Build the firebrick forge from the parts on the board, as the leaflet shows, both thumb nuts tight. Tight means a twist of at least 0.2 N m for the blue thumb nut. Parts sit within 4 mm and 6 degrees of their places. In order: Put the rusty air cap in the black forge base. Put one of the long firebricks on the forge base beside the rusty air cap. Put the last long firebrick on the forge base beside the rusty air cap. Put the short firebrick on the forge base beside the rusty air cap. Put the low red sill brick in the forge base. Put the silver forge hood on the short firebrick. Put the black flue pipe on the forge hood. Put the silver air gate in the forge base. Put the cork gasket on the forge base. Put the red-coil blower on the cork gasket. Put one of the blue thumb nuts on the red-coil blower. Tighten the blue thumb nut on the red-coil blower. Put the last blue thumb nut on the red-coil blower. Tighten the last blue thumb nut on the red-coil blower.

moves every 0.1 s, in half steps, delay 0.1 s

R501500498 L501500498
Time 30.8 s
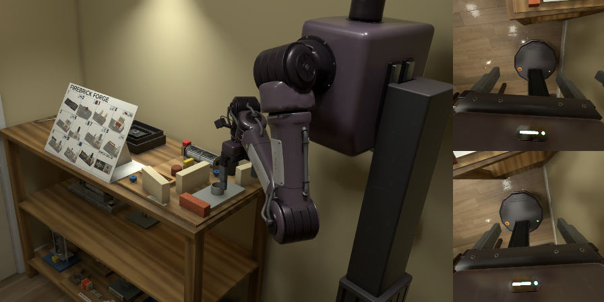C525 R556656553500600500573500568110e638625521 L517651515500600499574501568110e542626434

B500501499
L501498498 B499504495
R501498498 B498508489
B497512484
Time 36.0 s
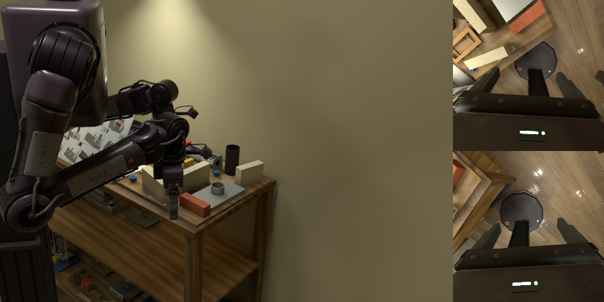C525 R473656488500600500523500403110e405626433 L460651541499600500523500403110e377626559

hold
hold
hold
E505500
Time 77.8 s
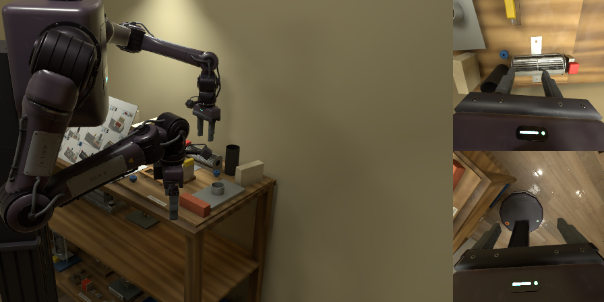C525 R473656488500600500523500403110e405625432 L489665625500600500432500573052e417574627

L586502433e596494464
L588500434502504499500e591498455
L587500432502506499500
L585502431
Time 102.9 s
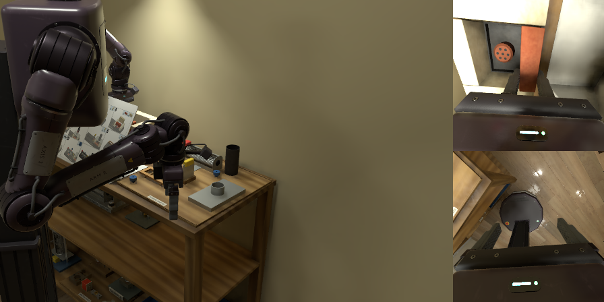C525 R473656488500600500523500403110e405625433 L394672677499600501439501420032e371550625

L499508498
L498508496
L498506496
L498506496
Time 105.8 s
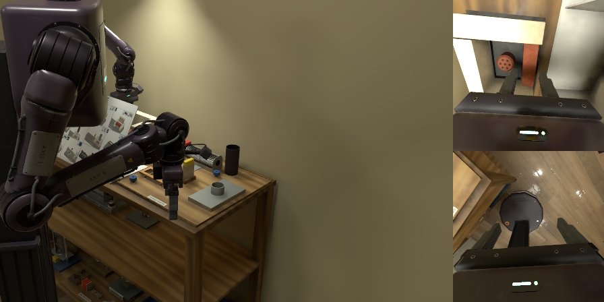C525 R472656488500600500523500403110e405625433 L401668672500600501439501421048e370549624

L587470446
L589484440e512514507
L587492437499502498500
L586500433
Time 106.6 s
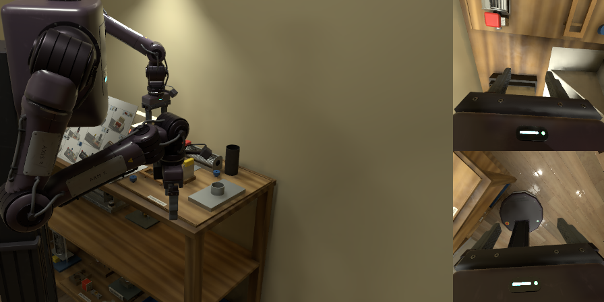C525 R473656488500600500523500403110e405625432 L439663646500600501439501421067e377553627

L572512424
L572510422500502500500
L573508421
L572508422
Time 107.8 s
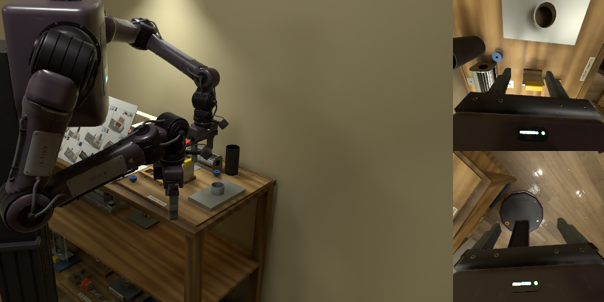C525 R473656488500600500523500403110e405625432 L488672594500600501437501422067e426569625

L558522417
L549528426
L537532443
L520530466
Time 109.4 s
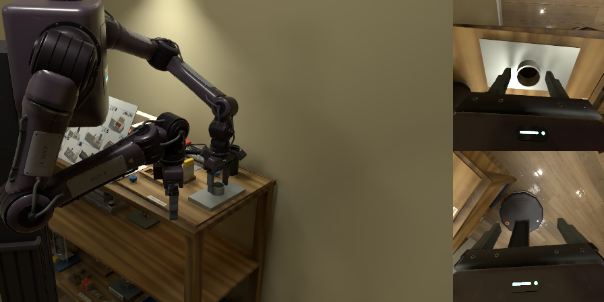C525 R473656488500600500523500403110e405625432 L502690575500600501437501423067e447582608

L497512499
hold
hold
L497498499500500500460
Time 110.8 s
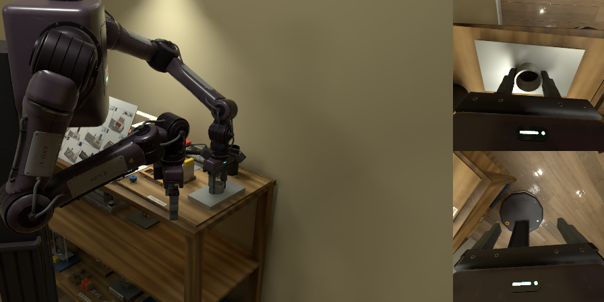C525 R473656488500600500523500403110e405625432 L501691575500600501437500423047e447582608

L467420520500488500500e467462542
L452420534500482500500
L440426546500478500500
L432438552501474502500
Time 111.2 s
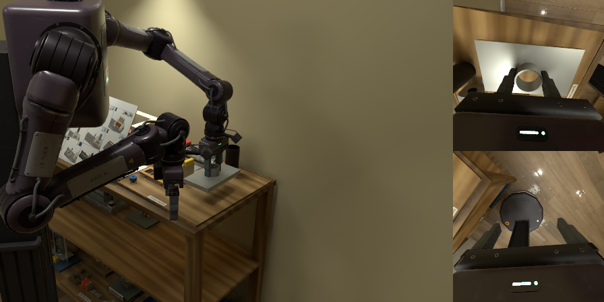C525 R473656488500600500523500403110e405625432 L495675580501600501444501417047e439574618

L428452558500470500500
L425464562500470500500
L425474566501468502500
L427480570501468502500
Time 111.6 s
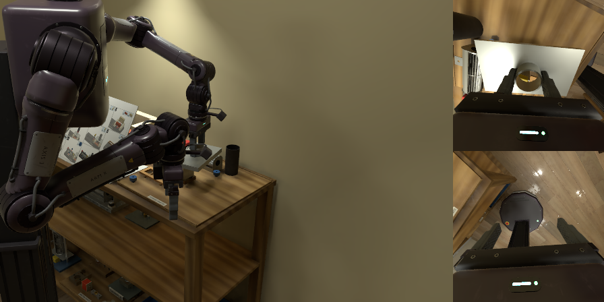C525 R473656488500600500523500403110e405625432 L480664593501600501463501407047e420567628

L428484572502468499500
L429488575502468499500
L432490576500466500500
L433492578500466500500
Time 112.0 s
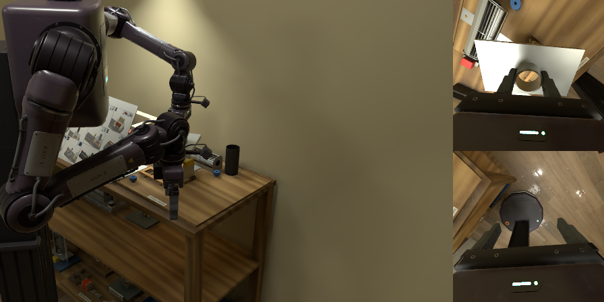C525 R473656488500600500523500403110e405625432 L464661610500600502487502401047e400561631

L434492580503468501500
L435492582503468501500
L437490583502466499500
L437490583502466499500
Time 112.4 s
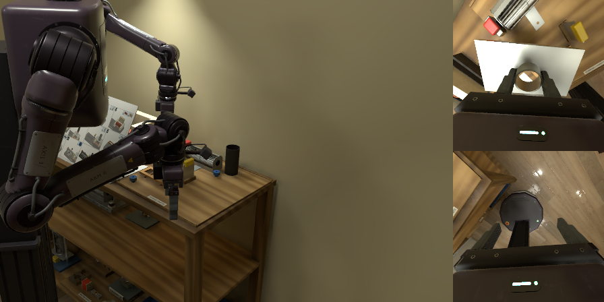C525 R472656488500600500523500403110e405625432 L449660628499600502513502401047e384555629

L440490584503468501500e460488490
L440490584501468502500
L441492585500466500500
L440492588503466501500
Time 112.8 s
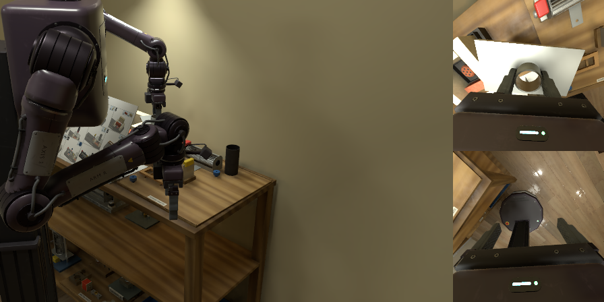C525 R472656488500600500523500403110e405625432 L436658647498600502538503407047e375552627

L445490590503468501500
L449492588503468501500
L448494587503468501500
L449496584503468501500
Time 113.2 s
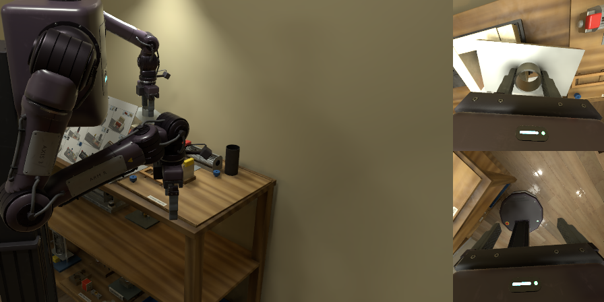C525 R472656488500600500523500403110e405625432 L423657668497600502560504420047e374551626

L455496574503472501500
L466498558500478500500
L474504543500484500500
L481508531503488501500
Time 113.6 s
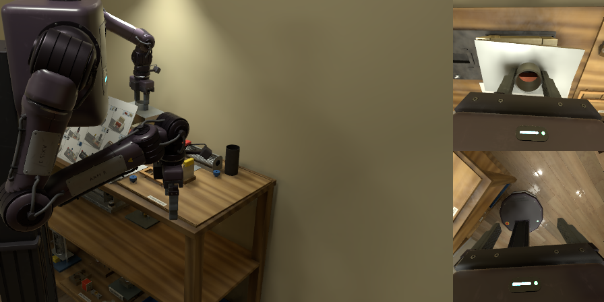C525 R472656488500600500523500403110e405625432 L413658685496600502576504435047e379553628

L491512513
L496514502
L498510496
L496504497
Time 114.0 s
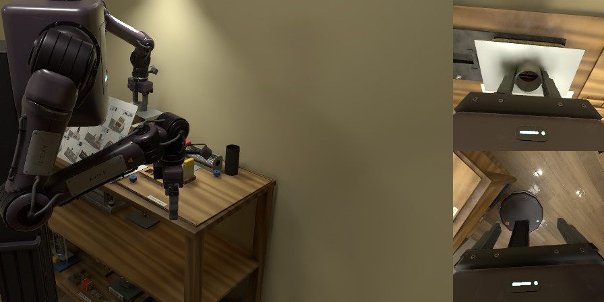C525 R473656488500600500523500403110e404625432 L411661689496600503579505439047e382555629

L498500496
L498498496
hold
hold
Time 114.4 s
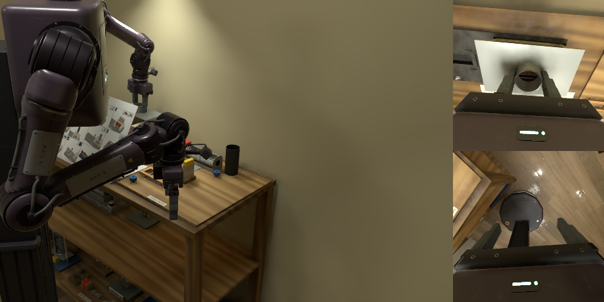C525 R472656488500600500523500403110e404625432 L411662689496600503579505439047e383555629

hold
L499500498500498500500
L500502500
L500506500
L497506499500500500500
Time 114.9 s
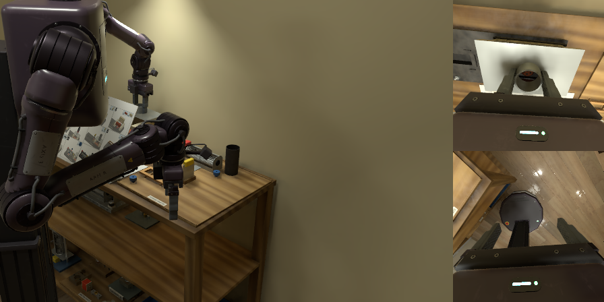C525 R473656488500600500523500403110e405625432 L411663690496600502580505440047e384556629

L495504498
L494504501
L496502500499500498500
L496500497496500495500
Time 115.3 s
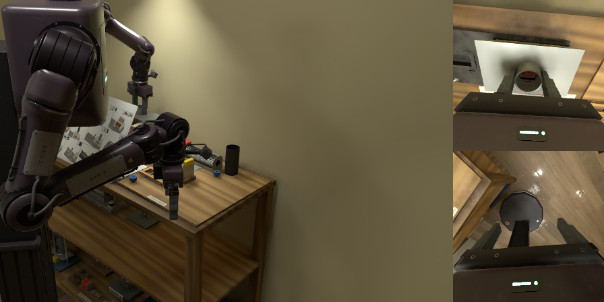C525 R473656488500600500523500403110e404625432 L411665690496600502580504440047e385556630

L496502495496500495500
L497504495498500496500
L497506495
L496506495
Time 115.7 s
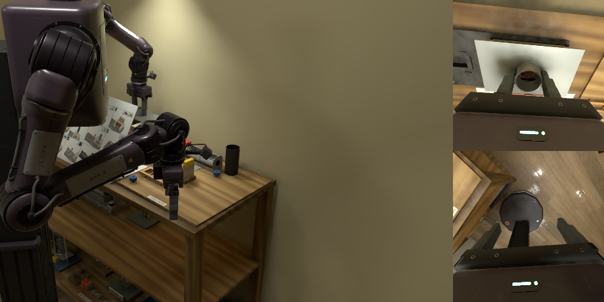C525 R473656488500600500523500403110e404625432 L410667690499600499580501440047e386557630

L497506495
L497504495
hold
hold
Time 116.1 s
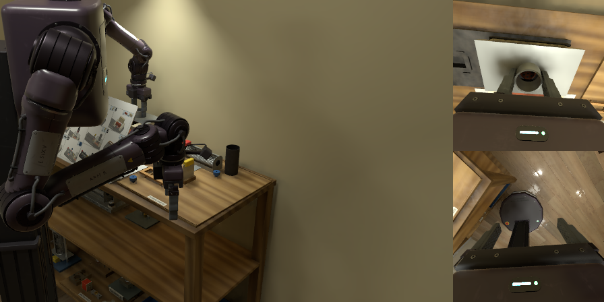C525 R473656488500600500523500403110e404625432 L410669690499600500580501440047e386557630

L499496498
hold
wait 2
L498498496500500500515
L498500496500500500514
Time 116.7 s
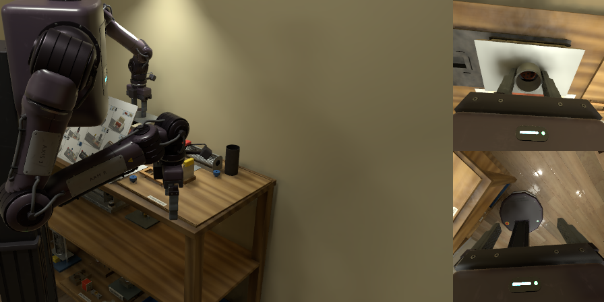C525 R473656488500600500523500403110e405625432 L410669690499600499580501440047e387558630

L497500495
hold
L498500496
hold
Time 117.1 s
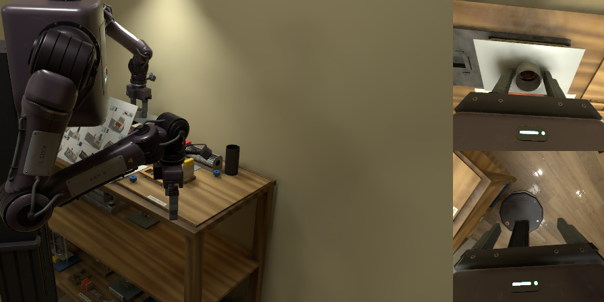C525 R473656488500600500523500403110e405625432 L410669689499600499580501440062e387558630

hold
L498490496
L500478496
L507460492500502500500
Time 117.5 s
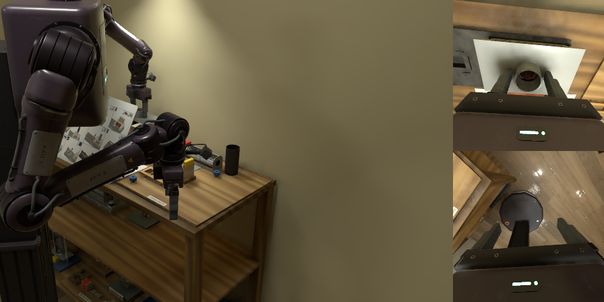C525 R473656488500600500523500403110e405625432 L410668689499600499580501440061e386557630

L516444486500504500512
L541450470499512498500
L567464451500520500500
L581482442500524500500
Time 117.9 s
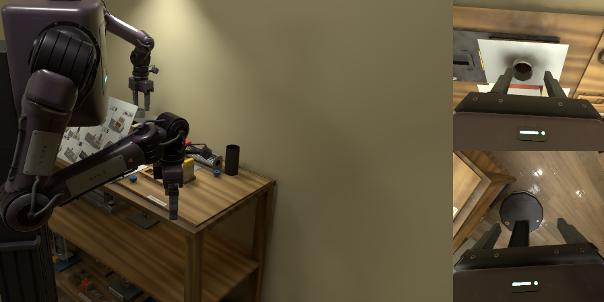C525 R472656488500600500523500403110e405625432 L415659686499600499577500436061e382554629

L585496442500526500500
L585504442500526500500
L583504441500526500500
L583502441499526498500
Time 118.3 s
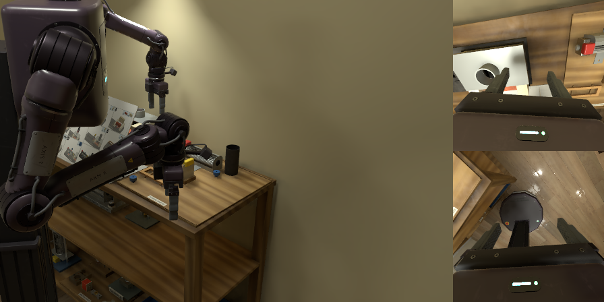C525 R473656488500600500523500403110e405625433 L434657674499600500563501422073e384555629

L585500440499526498500
L585500440500526500500
L583502441500526500500
L583502441500526500500
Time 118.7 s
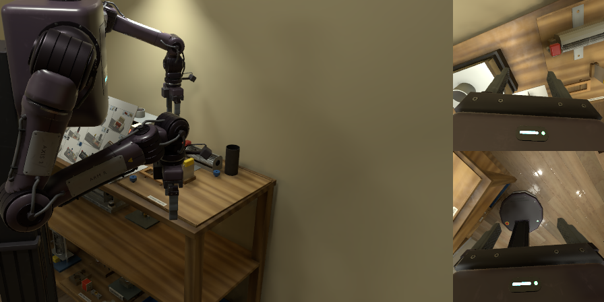C525 R472656488500600500523500403110e405625432 L453658662499600500546500411073e393559631

L584502443500526500500
L583502441500526500500e566514495
L585500440500524500500
L585500442502524499500
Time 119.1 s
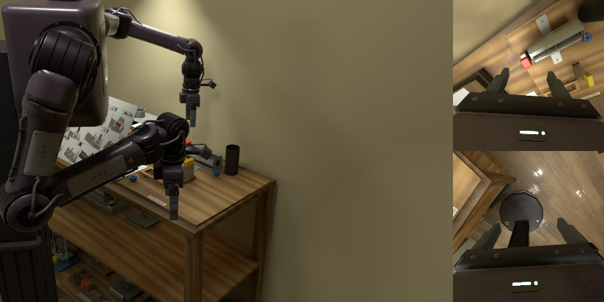C525 R473656488500600500523500403110e405625432 L472659649499600500527500404073e406563631

L585502440500526500500
L585500440499526498500
L585502440501526497500
L583504441502526499500
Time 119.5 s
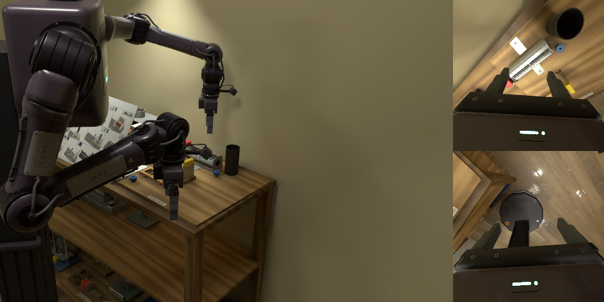C525 R473656488500600500523500403110e405625432 L492660637499600500508500400073e423566627

L582504444500524500500
L570512451500520500500
L554522459500518500500
L528526476
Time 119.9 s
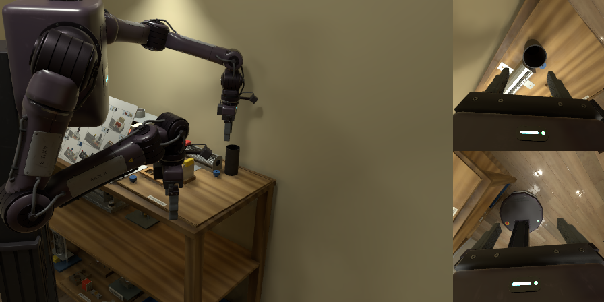C525 R473656488500600500523500403110e405625432 L510662625499600500490500401073e440569618

L506522490
L496514497
L497504499501500497500
L497498499
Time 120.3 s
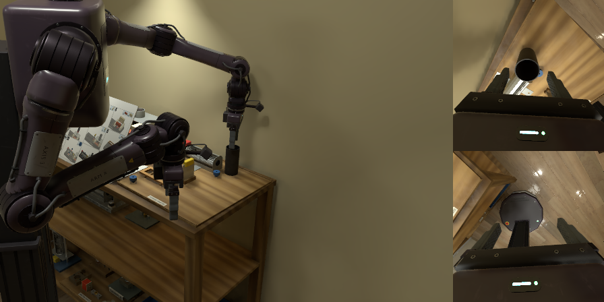C525 R473656488500600500523500403110e405625432 L514667622499600500486500401073e445572614

hold
hold
L498502496
L496508497
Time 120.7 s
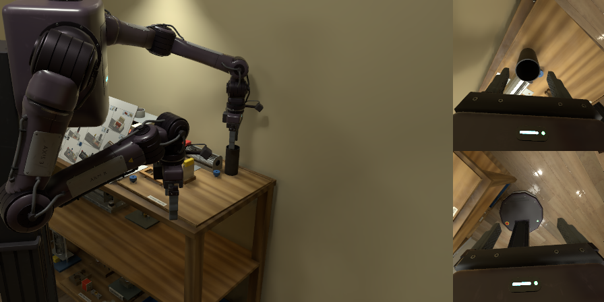C525 R473656488500600500523500403110e405625432 L514667622500600500485500401073e445572614

L497520499501500502500
L497532499
L496538497
L496538497
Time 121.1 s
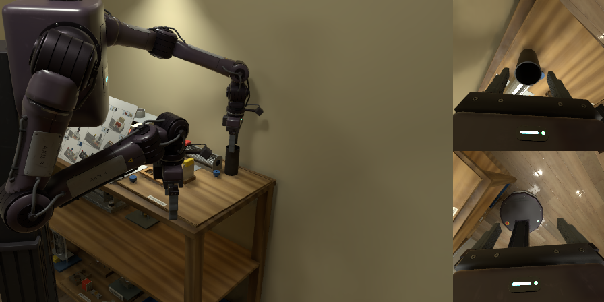C525 R472656488500600500523500403110e405625432 L514672623499600500485500401073e446574612

L498528496
L499516498
L496506497
L496502497
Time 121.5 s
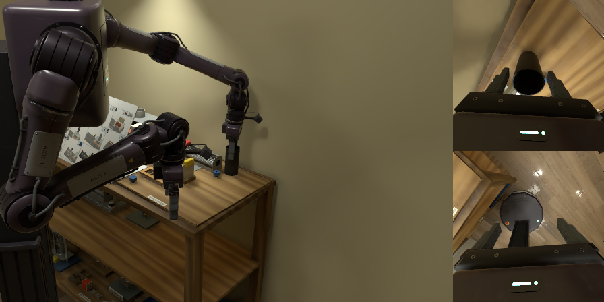C525 R473656488500600500523500403110e405625432 L514679623499600500486500401073e448577610

hold
L498496496500500500460
L496496497502500499460
L498496496502500499460
